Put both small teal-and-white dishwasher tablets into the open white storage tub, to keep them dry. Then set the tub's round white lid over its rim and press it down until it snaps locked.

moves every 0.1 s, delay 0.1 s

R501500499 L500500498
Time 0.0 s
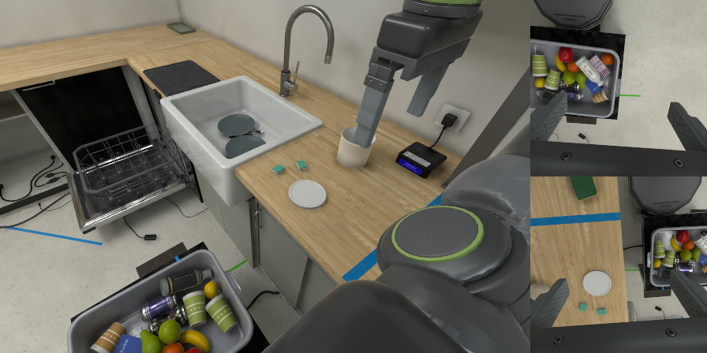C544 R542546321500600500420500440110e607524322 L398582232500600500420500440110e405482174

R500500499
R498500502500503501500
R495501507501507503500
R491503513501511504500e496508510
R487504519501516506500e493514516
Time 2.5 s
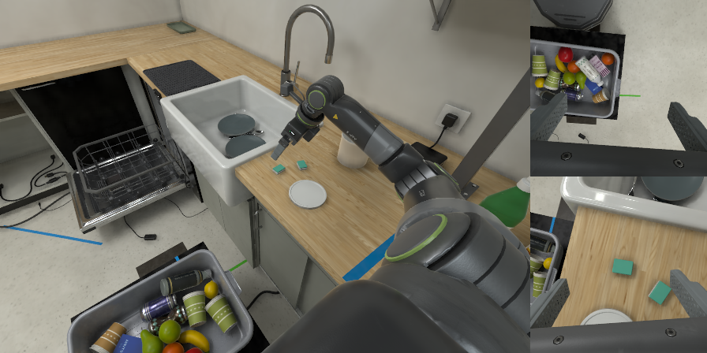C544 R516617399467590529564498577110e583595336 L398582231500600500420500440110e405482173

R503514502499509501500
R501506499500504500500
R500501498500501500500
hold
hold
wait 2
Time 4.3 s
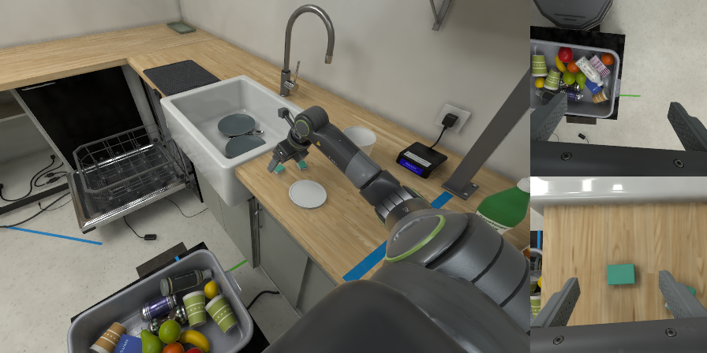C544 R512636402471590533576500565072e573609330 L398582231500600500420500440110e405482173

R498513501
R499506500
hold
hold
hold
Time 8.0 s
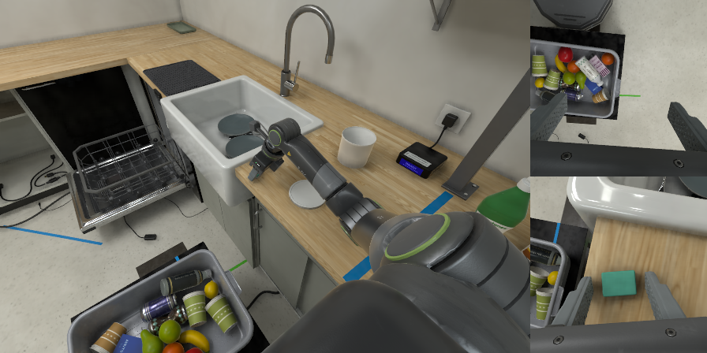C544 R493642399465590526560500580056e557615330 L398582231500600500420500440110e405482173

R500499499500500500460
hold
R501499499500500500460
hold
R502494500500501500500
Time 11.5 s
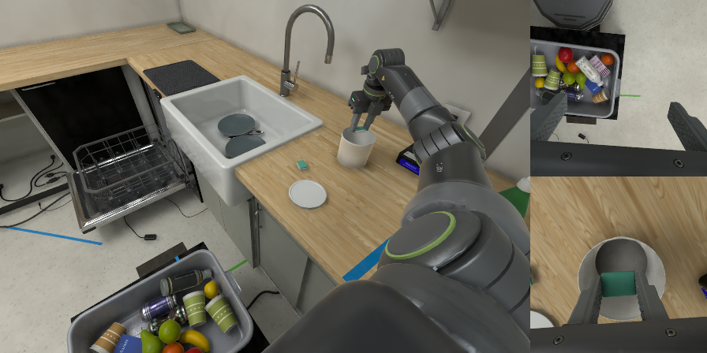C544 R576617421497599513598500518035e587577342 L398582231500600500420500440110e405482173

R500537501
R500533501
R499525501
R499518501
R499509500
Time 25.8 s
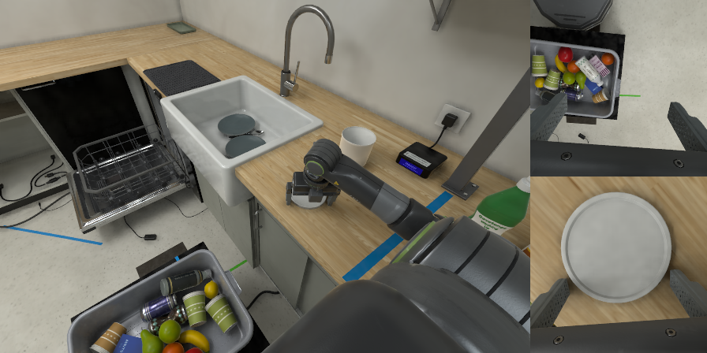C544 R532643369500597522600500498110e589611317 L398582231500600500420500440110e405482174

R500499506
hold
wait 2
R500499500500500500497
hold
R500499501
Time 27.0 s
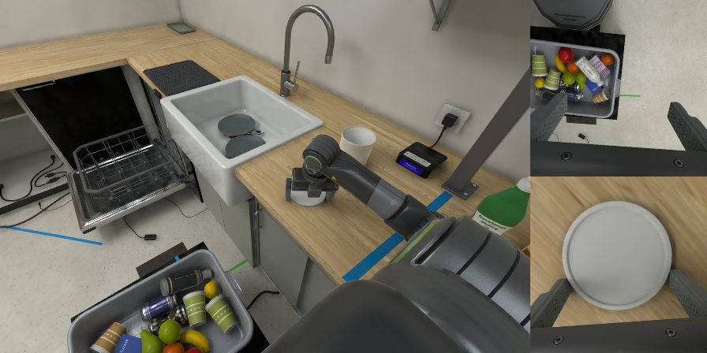C544 R532643372500598522600500498109e588611318 L398582231500600500420500440110e405482174

R500499500500500500496
R500499499500500500509
hold
hold
R500499499501500500497
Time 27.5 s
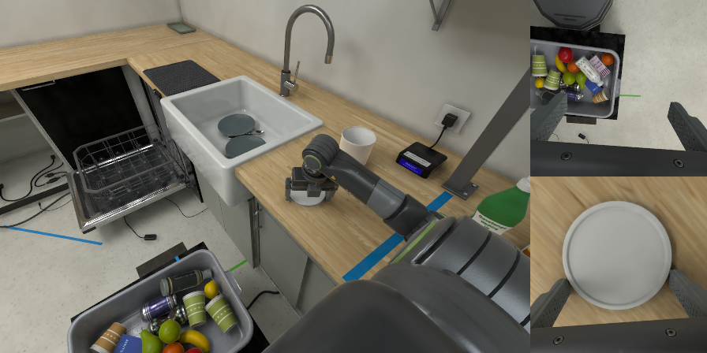C544 R532642372500598522600500498108e587611318 L398582231500600500420500440110e405482174

hold
R501499499500500500500
R501499499500500500509
R500499499500500500497
R500499498500500500496
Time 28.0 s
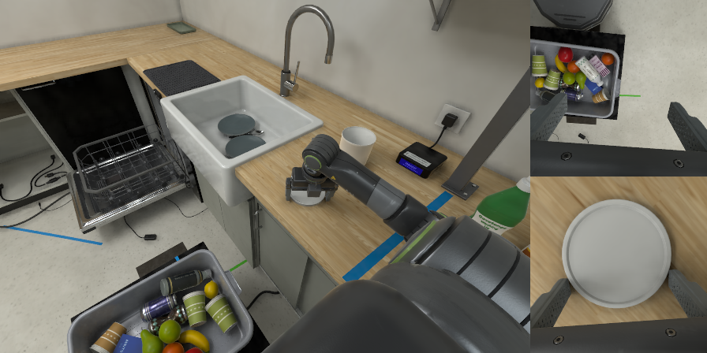C544 R532642372500597523600500498107e587611318 L398582231500600500420500440110e405482174

R500499499500500500509
hold
hold
R502492500500500500497
R504483501501501500500
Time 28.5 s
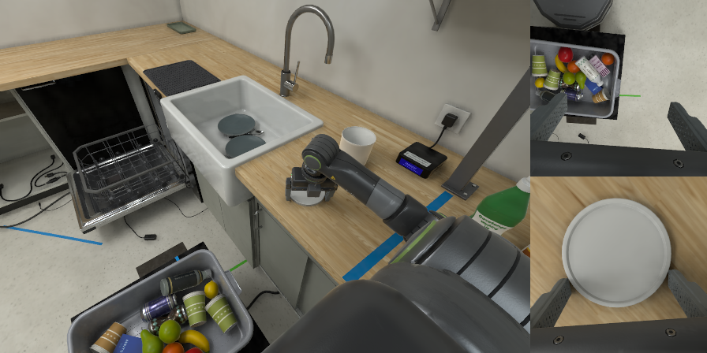C544 R532642372500597522600500498107e588610319 L398582231500600500420500440110e405482174

R505473504501502500500
R507465508501503500509
R512461514501503500500
R516462520502504500500
R520466525502505500500
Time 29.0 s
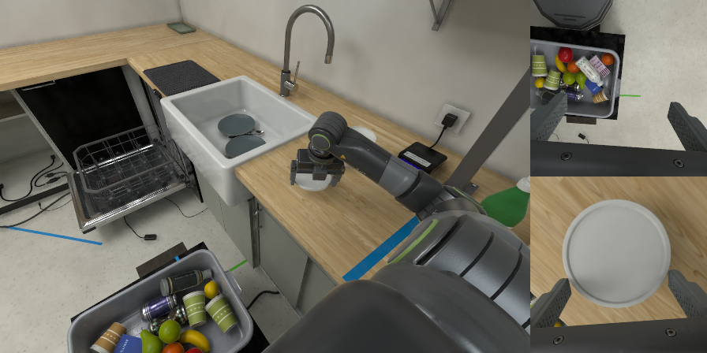C544 R536625378502597524600500494106e595592328 L398582231500600500420500440110e405482173

R523471528502505500500
R526478531503505499500
R527484534503505499500
R529489537503505500500
R530494538503505500500
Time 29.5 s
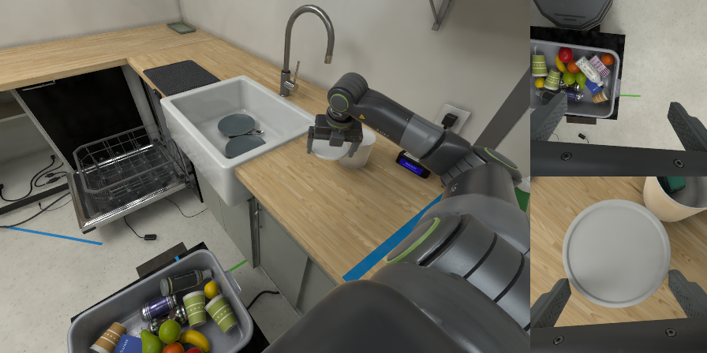C544 R550613395505596528599500484107e599578332 L398582231500600500420500440110e405482173

R527495535503505499500
R523494529503504499500
R517495521503503499500
R512497513502502499500
R505498505
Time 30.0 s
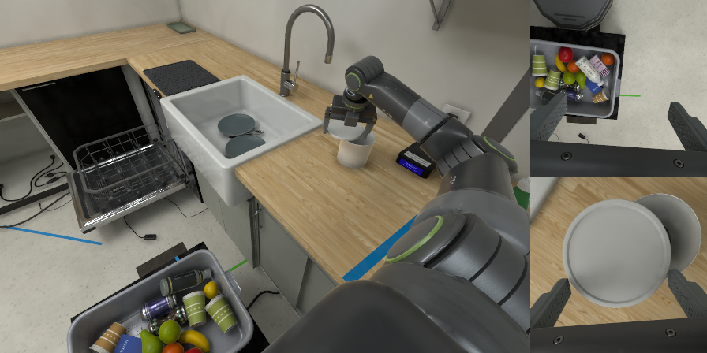C544 R562610412507595531597500477107e596576335 L398582231500600500420500440110e405482173

hold
R500499499
hold
R501499498
R506500496501501500500
R513501495
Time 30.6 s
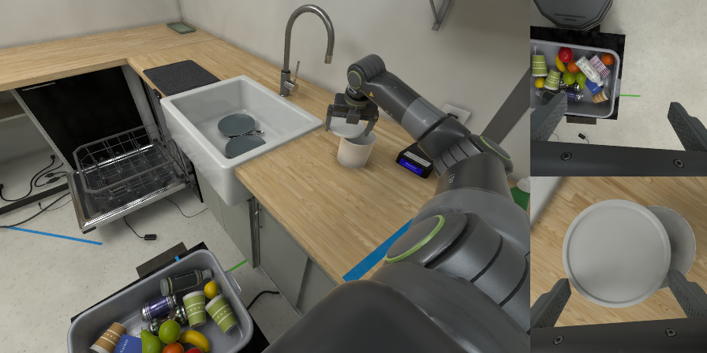C544 R563610413508595531597500476107e597576334 L398582231500600500420500440110e405482173

R520502493501500500500
R522503492502500500500
R518506494
R511508495
R505509497
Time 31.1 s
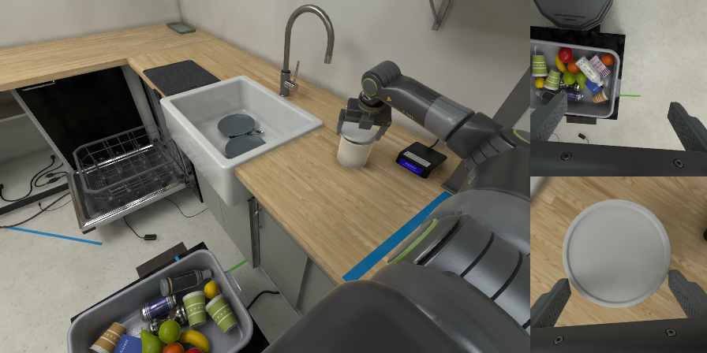C544 R573614411508594534597500475107e605569329 L398581231500600500420500440110e404482173

R501507498
R499505498
R499502498
R500500500
R501499502
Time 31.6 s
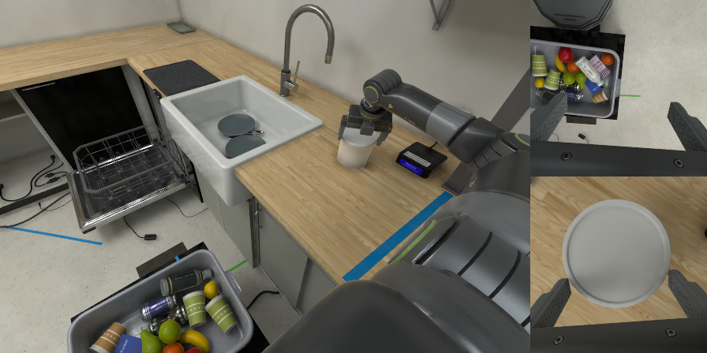C544 R574617410508594533597500475107e605571328 L398582231500600500420500440110e405482173

R501499503
R501499503
R501500502498500500500
R501501500495500501500
R500501499494500502500
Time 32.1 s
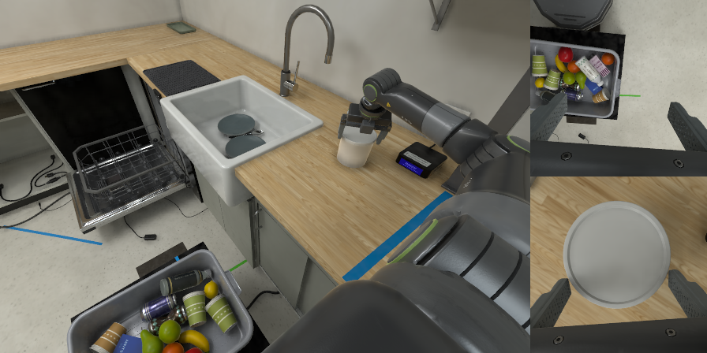C544 R574617413508595531597500475107e602573331 L398582231500600500420500440110e405482173

R500502499494500502500
hold
hold
R500499498
hold
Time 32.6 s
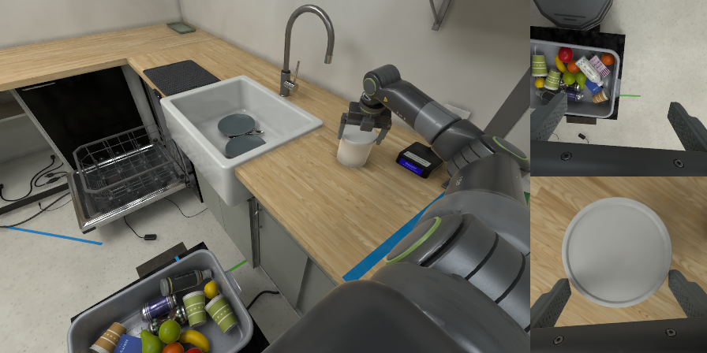C544 R574618413506597525597500475107e600575332 L398582231500600500420500440110e405482173

hold
R500498498499500500500
R500499498499500500514
R499499499
hold
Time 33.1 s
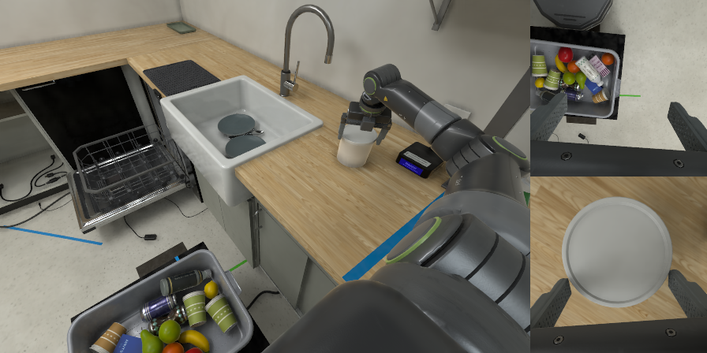C544 R574618413506597524597500475106e599575333 L398582231500600500420500440110e405482173

hold
hold
hold
hold
R499493495
R498486493
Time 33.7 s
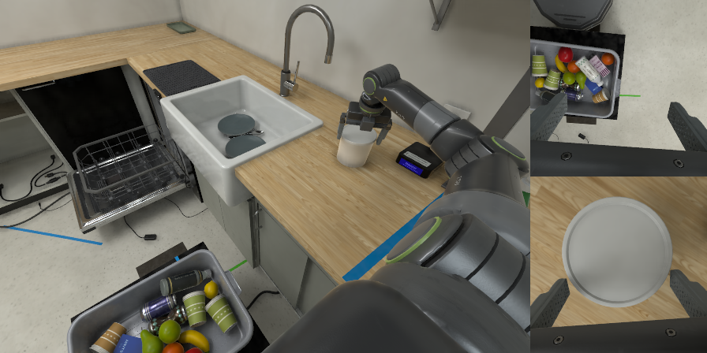C544 R574617412506597524597500476110e600574332 L398582231500600500420500440110e405482173

R500480500
R502477510
R504482515
R504489514
R503494508
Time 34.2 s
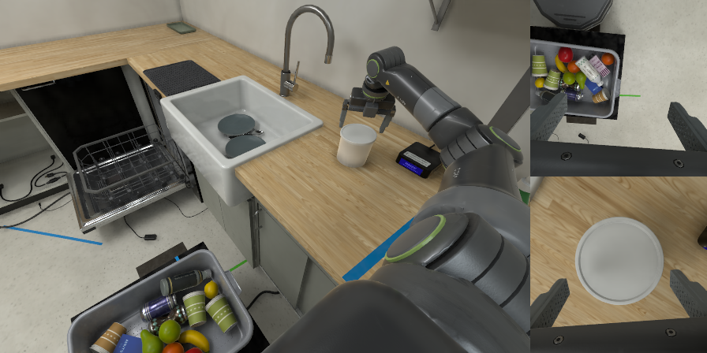C544 R575608417506597523597500476110e596572337 L398582231500600500420500440110e405482173

hold
R501498497500500500500
hold
R500499498500500500460
R499500499500500500460
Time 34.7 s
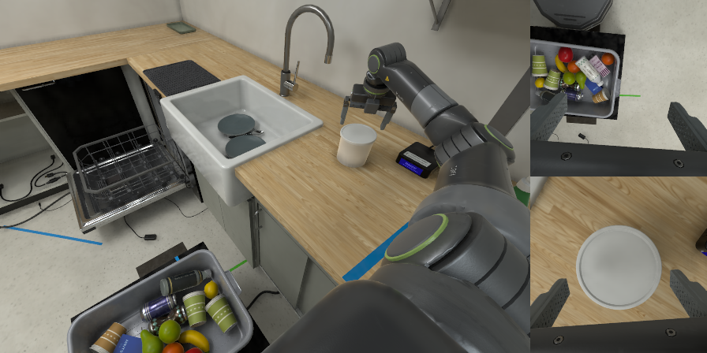C544 R576608418506597523597500476110e595572338 L398582231500600500420500440110e405482173

R499499499500500500460
hold
R500498498501500500460
R500499498501500500460
R500499498500500500460
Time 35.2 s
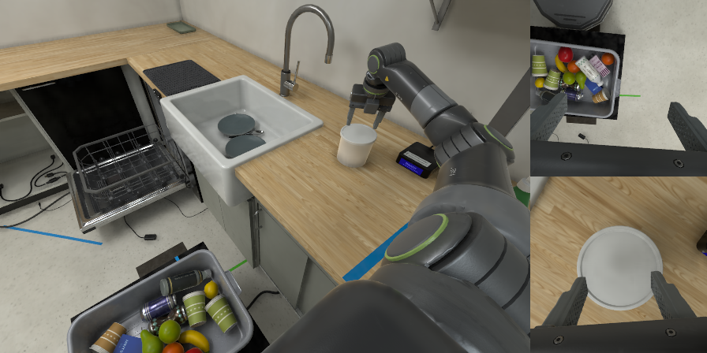C544 R575608418506597524597500476054e595572337 L398582231500600500420500440110e405482173

R500499498500500500460
R500499499500500500460
hold
hold
hold
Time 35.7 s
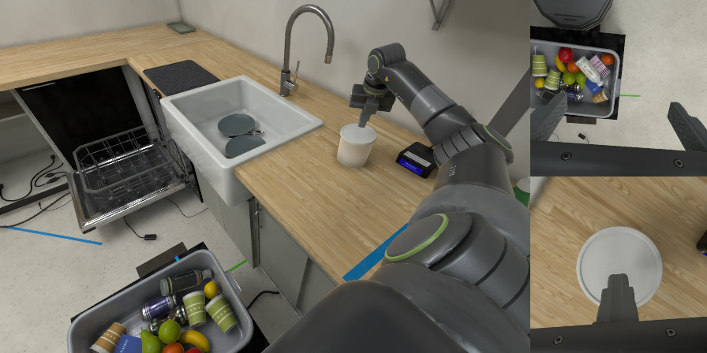C544 R576608418506597523597500476000e595572338 L398582231500600500420500440110e405482173

R498498498
R490500500
R480502502
R472503503
R467504504
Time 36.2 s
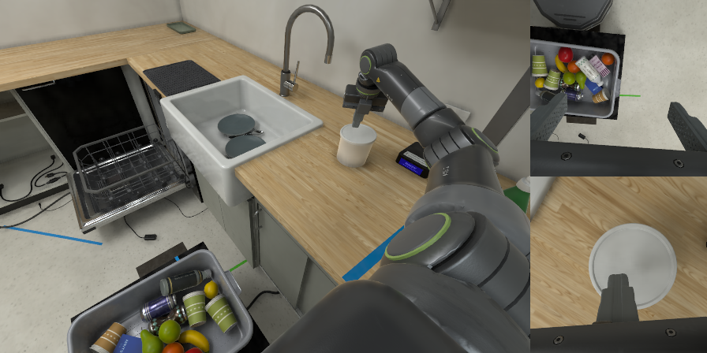C544 R568609420506597523597500476000e589576341 L398582231500600500420500440110e405482173

R470507504
R476510503
R487513501
R497515499
R503513498
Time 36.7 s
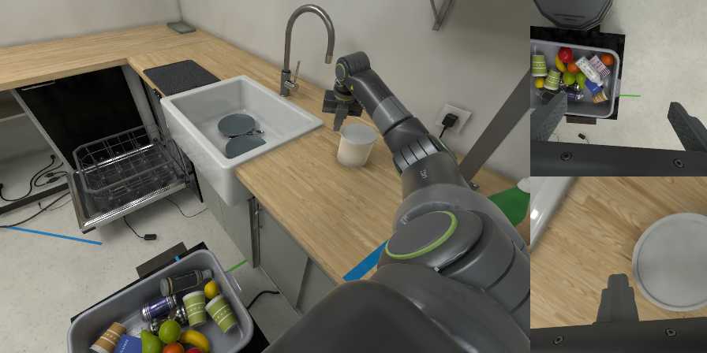C544 R558616421506597523597500476000e581583343 L398582231500600500420500440110e405482173

R505509498
R504504498
R504500498
R505498498
R505497498
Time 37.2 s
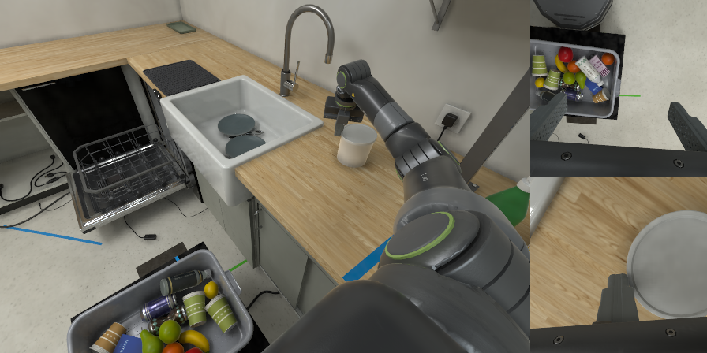C544 R560618421506597523597500476000e582583342 L398582231500600500420500440110e405482173

R502491498
R499485497
R504481496
R514480495
R524484494
